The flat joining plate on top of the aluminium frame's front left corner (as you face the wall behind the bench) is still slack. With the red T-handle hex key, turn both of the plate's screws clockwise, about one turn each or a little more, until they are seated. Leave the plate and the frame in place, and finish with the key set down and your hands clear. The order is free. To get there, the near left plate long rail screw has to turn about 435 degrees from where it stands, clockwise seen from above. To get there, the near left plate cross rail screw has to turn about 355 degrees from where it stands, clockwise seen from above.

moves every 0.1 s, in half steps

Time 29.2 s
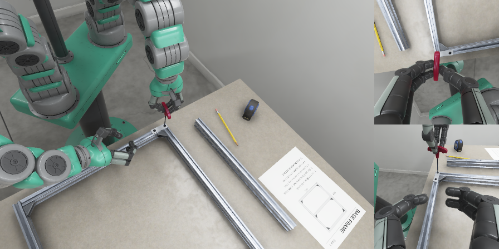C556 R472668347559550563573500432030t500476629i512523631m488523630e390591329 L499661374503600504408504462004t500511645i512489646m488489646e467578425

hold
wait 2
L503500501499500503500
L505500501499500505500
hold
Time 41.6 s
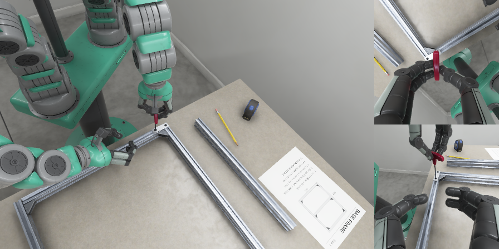C556 R472668347559550563573500432030t500476629i512523631m488523630e390591329 L492662370502600504400502509004t500511645i512489645m488491646e466580424

L504502500500604500500
L504502500500606500500
L505502497500606500500
L505502497500606500500
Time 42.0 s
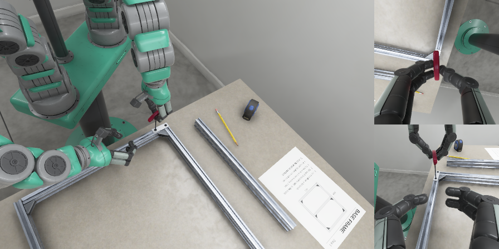C556 R472668347559550563573500432030t500476629i512523631m488523630e390591329 L493662370505600502435502576004t500511645i512489645m488491646e465579425

L503502498500606500500e508504514
L502502496500606500500
L501502497500604500500
L501502497500604500500
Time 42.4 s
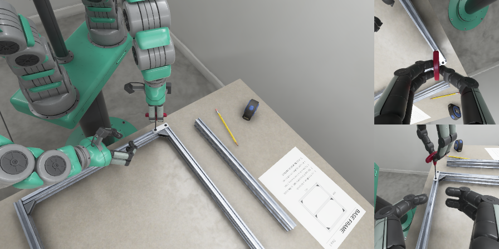C556 R472668347559550563573500432030t500476629i512523631m488523630e390591329 L493662369505600497508502600004t500511645i512489645m488490646e467579428

L501502497500604500500
L501502497500604500500
L501502497500604500500
L499502498500604500500
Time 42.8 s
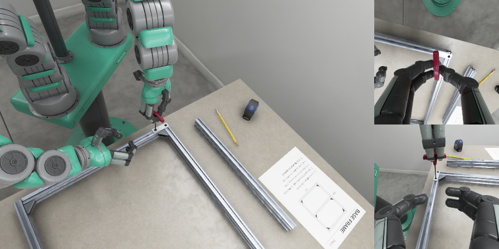C556 R472668347559550563573500432030t500476629i512523631m488523630e390591329 L492662368501600495575502566004t500511645i512489645m488490646e468579429

L499502498500606500500
L499502498500606500500
L499502498500604500500
L498502501500604500500
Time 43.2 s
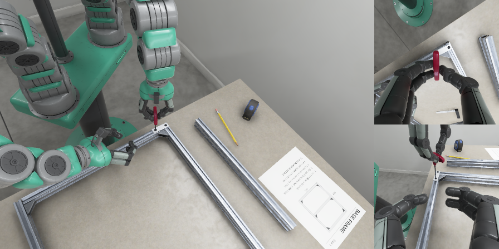C556 R472668347559550563573500432030t500476629i512523631m488523630e390591329 L492662368497600496600502494004t500511645i512489645m488490646e469580428

L498502501500602500500
L500502500500588500500i500527486
L500502500500566500500
hold
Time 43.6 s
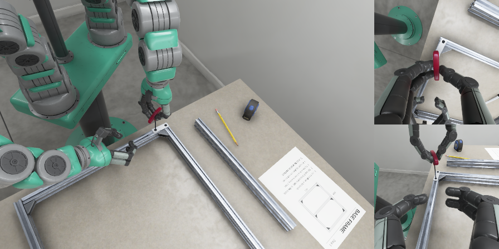C556 R472668347559550563573500432030t500476629i512523631m488523630e390591329 L491662368495600498581503441004t500511645i512489646m488490646e470581426

L502502499500500500500
hold
hold
L502502499499498498500t500476486i500521490m500517492
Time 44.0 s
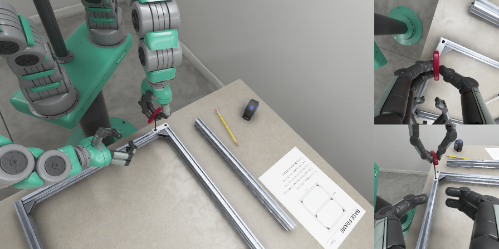C556 R472668347559550563573500432030t500476629i512523631m488523630e390591329 L491662368495600498582503443004t500511645i512489646m488490646e470581426

Lt500491497i500507498m500506498
Lt500501500i500499500m500499500
Lt500501500i500499500m500499500
Lt500502500i500499500m500499500
Lt500502500i500499500m500499500
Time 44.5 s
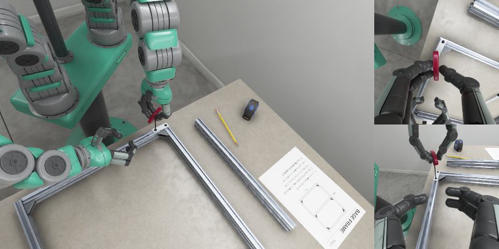C556 R472668347559550563573500432030t500476629i512523631m488523630e390591329 L491662368496600497582502443009t500513646i512486646m488487647e469581427

Lt500507500i500495500m500495500
Lt500512500i500487500m500488500
Lm500488500
Li500494500m500492500
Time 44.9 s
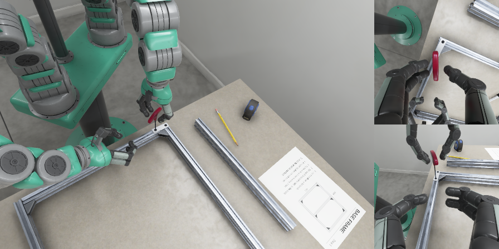C556 R472668347559550563573500432030t500476629i512523631m488523630e390591329 L491662368496600497583502444031t500524646i512475646m488477647e469581427

Lm500497500
hold
L500498500i500501500
L500486500502500499500
L500476500506500499500
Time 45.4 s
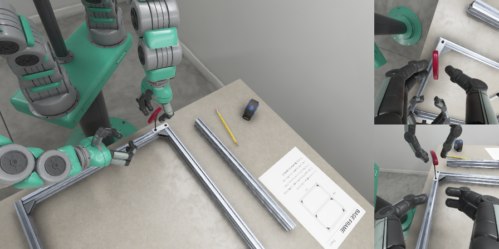C556 R472668347559550563573500432030t500476629i512523631m488523630e390591329 L491660368496600498583502444032t500525646i512476646m488476647e469580426

L502472499506500499500
L503474501505496497500e485502488
L503484501503474498500
L500496500502448499500
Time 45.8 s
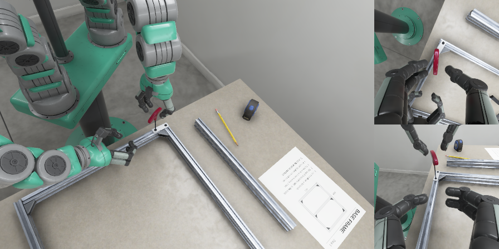C556 R472668347559550563573500432030t500476629i512523631m488523630e390591329 L492656368497600501589503455032t500525646i512476646m488476647e467581424

L503500501500422500500
L503498501500404500500
L504498502500396500500
L503500501500394500500e500506504
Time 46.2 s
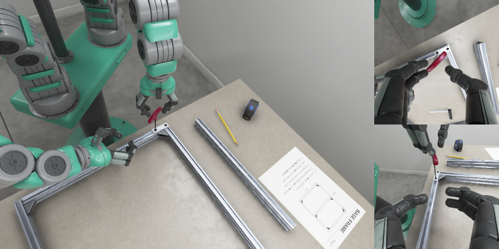C556 R472668347559550563573500432030t500476629i512523631m488523630e390591329 L492656368497600499597503524032t500525646i512476646m488476647e467580425

L503500501500394500500
L503502501500396500500
L502500503500396500500
L502500503500394500500
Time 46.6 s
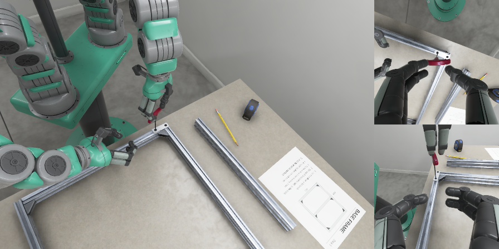C556 R472668347559550563573500432030t500476629i512523631m488523630e390591329 L493656369499600497552503585032t500525646i512476646m488476647e467580427

L502500503500394500500
L502502503500396500500e495506503
L499502503501396502500e494506501
L498502504501394502500e494502501
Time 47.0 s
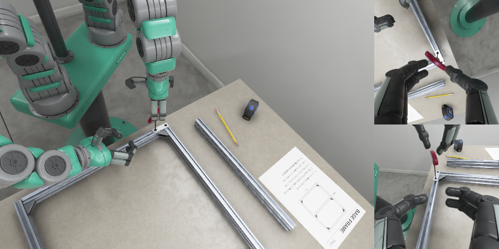C556 R472668347559550563573500432030t500476629i512523631m488523630e390591329 L493656369500600497477502597032t500525646i512476646m488476647e467581428

L499498503500394500500e495500503
L497498502500398500500e491500501
L497500502500412500500
L498500501500432500500
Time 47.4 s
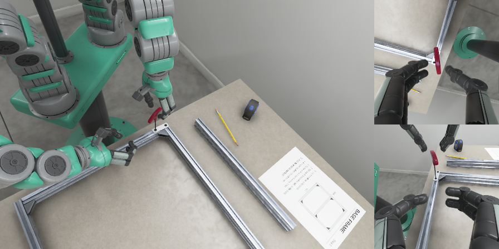C556 R472668347559550563573500432030t500476629i512523631m488523630e390591329 L492656370502600498420502560032t500525646i512476646m488476647e466581428

L500498500500462500500
hold
L500500500
hold
Lt500496500i500502500m500503500
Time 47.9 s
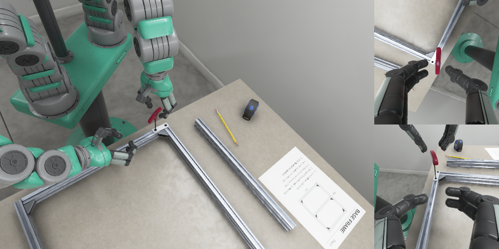C556 R472668347559550563573500432030t500476629i512523631m488523630e390591329 L492656370502600498414502551032t500525646i512476646m488476647e465581428

L498506501501500497500t500496499
L496514500t500487496i500509498m500509498
L497518499501500497500t500498500i500503500m500503500
L500518500t500492498i500505499m500506498
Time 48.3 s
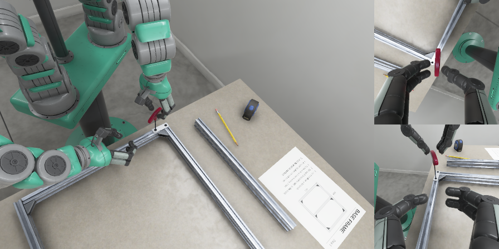C556 R472668347559550563573500432030t500476629i512523631m488523630e390591329 L492659370504600499414504551018t500517644i512481645m488482646e465582428

L498516501t500504502i500499501m500498501
L498512501
L500508500
L500502500
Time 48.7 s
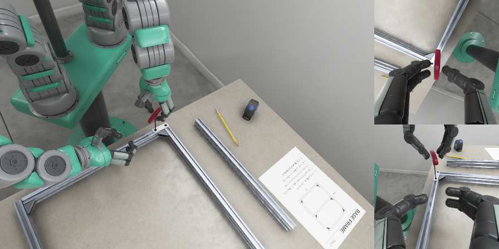C556 R472668347559550563573500432030t500476629i512523631m488523630e390591329 L492661370504600499414504551022t500520645i512481646m488480647e466583428

hold
Lt500501500
Lt500497500i500502500m500503500
Lt500495500i500504500m500505500
Lt500495500m500505500
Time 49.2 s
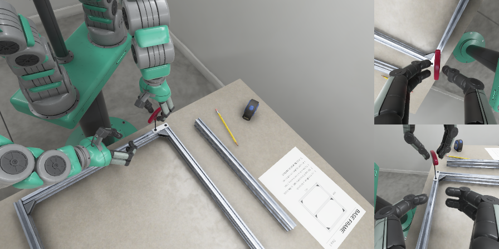C556 R472668347559550563573500432030t500476629i512523631m488523630e390591329 L492661370504600499414504551019t500518646i512482646m488482647e466582428

Lt500495500i500504500m500505500
Lt500495500i500504500m500505500
Lt500495500i500504500m500505500
Lt500499500i500504500m500505500
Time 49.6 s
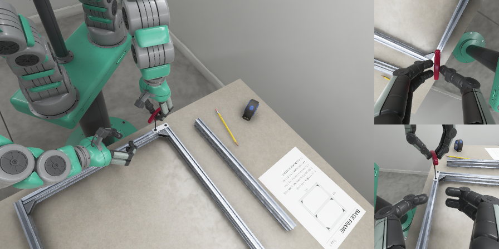C556 R472668347559550563573500432030t500476629i512523631m488523630e390591329 L492661370504600499414504551009t500513646i512487646m488487647e466582428

Li500504501m500503500
Li500505500m500500499
Lt500486494i500508497m500510496
Lt500474486i500516491m500519491
Lt500466479i500523486m500526486
Lt500468480i500523487m500525487
L502500499500504500500
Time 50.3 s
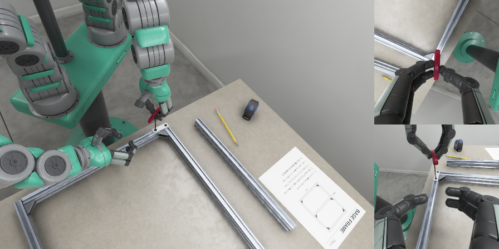C556 R472668347559550563573500432030t500476629i512523631m488523630e390591329 L492661370504600499414504551004t500511645i512490646m488490646e466582428

L504502500498534501500
L506504499499566503500
L506504499499580503500
L505502497501582502500
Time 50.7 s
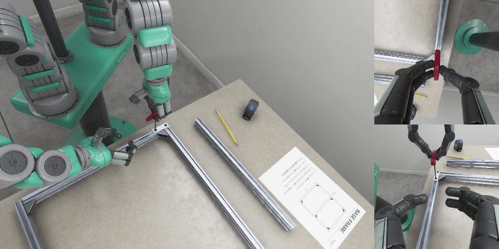C556 R472668347559550563573500432030t500476629i512523631m488523630e390591329 L492662370502600498440503580004t500511645i512489646m488490646e467582429

L505502497500580500500
L503502498500576500500
L503502498500574500500t500469481i500527486m500521489
L502502496498574501500
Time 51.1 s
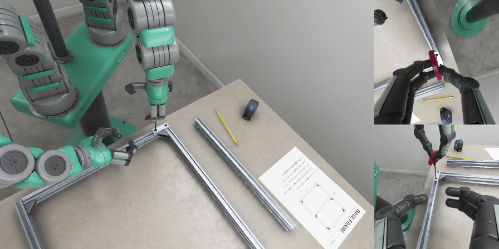C556 R472668347559550563573500432030t500476629i512523631m488523630e390591329 L492662369500600498491502600005t500511645i512485647m488493645e468582428

L502502496498574501500i500531484m500519490
L501502497500576500500e500510496
L501502497500578500500i500531485m500517491
L500502496500578500500
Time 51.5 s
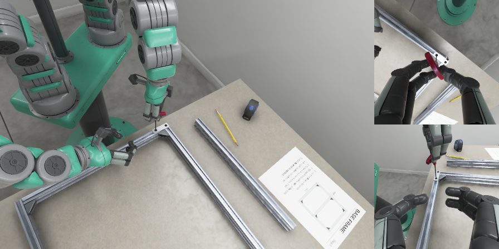C556 R472668347559550563573500431030t500476629i512523631m488523630e390591329 L493662369498600497541503591007t500512645i512480648m488495645e469583428

L499502498500578500500m500515492
L499502498500578500500
L496502498500570500500
L496502498502558499500t500469481i500539482m500513493
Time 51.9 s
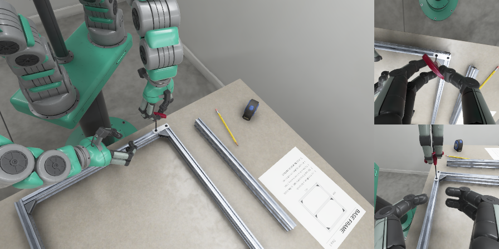C556 R472668347559550563573500431030t500476629i512523631m488523630e390591329 L493661369497600498578503563010t500512645i512475649m488495645e469583427

L497502499502540499500
hold
Li500541481m500512494
hold
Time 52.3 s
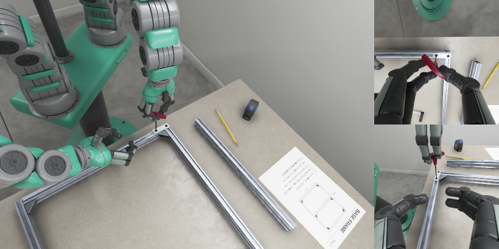C556 R472668347559550563573500432030t500476629i512523631m488523630e390591329 L493661369498600498584503554011t500513646i512474650m488495645e469583427

L496504500501510502500
L496504500501488502500
L497502499502462499500i500541481m500511495
L497502499502448499500i500541480
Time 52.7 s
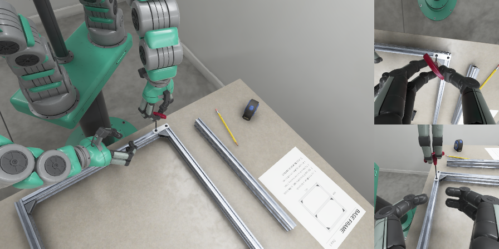C556 R472668347559550563573500432030t500476629i512523631m488523630e390591329 L493662369498600498573503568009t500512645i512478648m488494645e469582427

L499502498500442500500i500542477m500513494e497506502
L500502500501438502500e498508501
L500502500501440502500i500535481m500516493e498504501
L501498502500460500500e498502501
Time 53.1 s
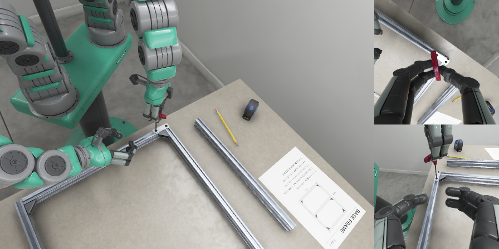C556 R472668347559550563573500432030t500476629i512523631m488523630e390591329 L493662369499600497535503594004t500511645i512488646m488492646e468583427

L501494502500480500500i500529483m500519491e498500501
L498490501500492500500
L500486500500496500500
R507494503 L506482499498502504500
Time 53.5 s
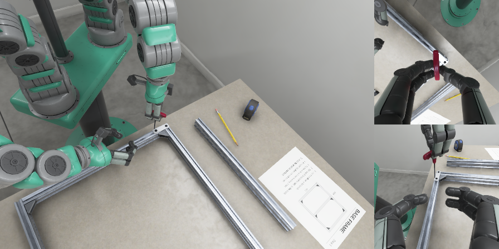C556 R472668347559550563573500432030t500476629i512523631m488523630e390591329 L493660369499600497526503597004t500511645i512489645m488491647e468582428

R515486505498500501500 L512482497493508507500
R521480508496500505500 L517482497486514511500
R527476509494500506500 L518482496479520515500
R531472512494500506500 L518482496474526518500
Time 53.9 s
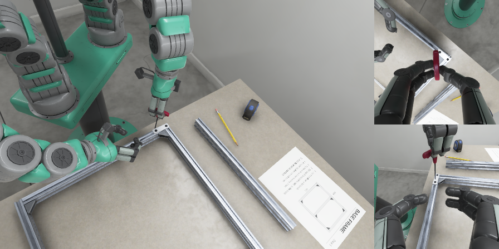C556 R476664348558554562573500432030t500476629i512523631m488523630e394587332 L496656368491599488534515593004t500511645i512489645m488491647e473582432

R533468512496500505500 L518482496471528518500
R532468513496500505500 L518480496468528517500i500527485m500521490
R533468515493500504500 L517482497465528516500
R534470514493500504500 L517482497465528516500
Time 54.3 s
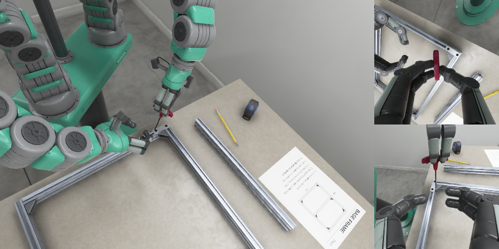C556 R483657351555559559573500432030t500476629i512523631m488523630e401580338 L499651366474592470549540578004t500511645i512489645m488491647e483585441

R533470512494500506500 L520482497466526514500
R530472510496500505500 L518484496467522511500
R527476509495502503500 L514488496470520509500e537522526
R522480505497502502500 L510490496476514507500e531516521
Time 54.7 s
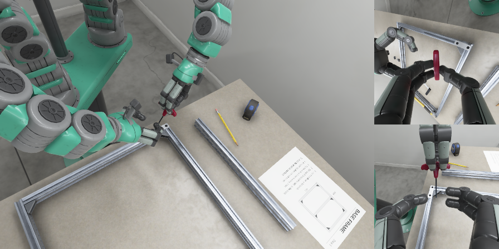C556 R490651353553563557573500432030t500476629i512523631m488523630e408574344 L502648365460580455557560556004t500511645i512489645m488491647e492590446

R515486505497500502500 L511492498483510506500e525512518
R508492502
L503498501496502500500
L500498500
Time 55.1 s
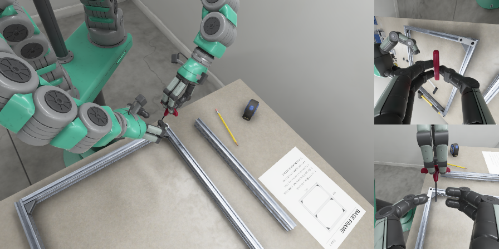C556 R492649354552565556573500432030t500476629i512523631m488523630e410572346 L504646365456575450558566548004t500511645i512489645m488491647e495592448

hold
R501502502 Lt500470482m500522488
R509510511
R519520519
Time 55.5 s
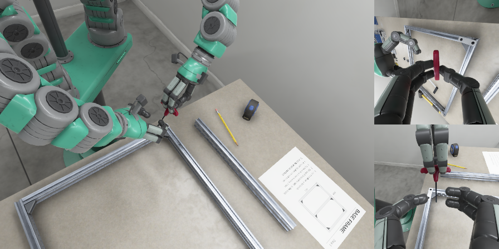C556 R493650355553564556573500431030t500476629i512523631m488523630e411572346 L504646365456575450558566548004t500511645i512489645m488491647e495592449

R524526523
R522526521
R518522517
R513516513
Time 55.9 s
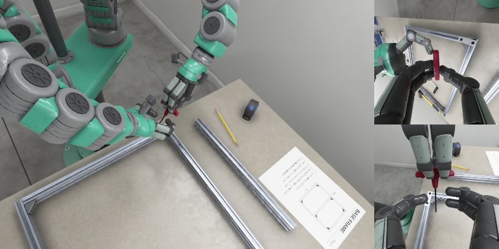C556 R497655359552564556573500432030t500476629i512523631m488523630e415575346 L504646365456575450558566548004t500511645i512489645m488491647e495592449

R505510509
hold
hold
R500500500
Rt500505500i500497500m500498500
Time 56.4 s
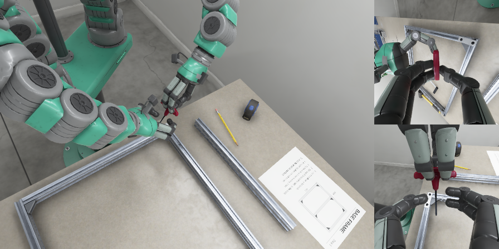C556 R498657360553564556573500432030t500476629i512523631m488523630e415575346 L504646365456575450558566548004t500511645i512489645m488491647e495592449

Rt500507500i500495500m500495500
Ri500495500
Ri500495500m500495500
Ri500495500m500495500
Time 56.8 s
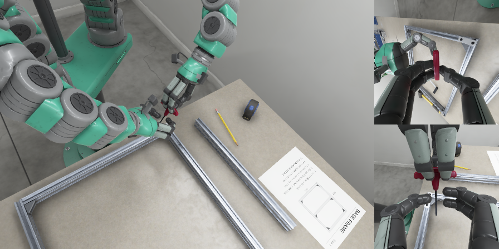C556 R498657360553564556573500432018t500483629i512518631m488518630e415575346 L504646365456575450558566548004t500511645i512489645m488491647e495592449

Rt500501500i500495500m500495500
Rt500502500i500495500m500495500
Rt500503500i500495500m500495500
Rt500504500i500495500m500495500
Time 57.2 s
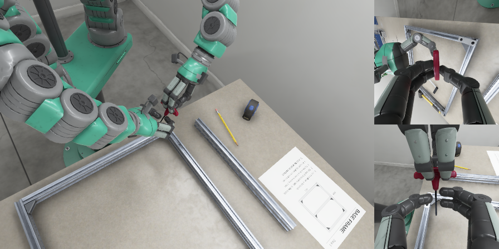C556 R498657360553564556573500432010t500485630i512512631m488512630e415575346 L504646365456575450558566548004t500511645i512489645m488491647e495592449

Rt500504500i500495500m500495500
Rt500504500i500495500m500495500
Rt500504500i500495500m500495500
Rt500504500i500499500m500495500
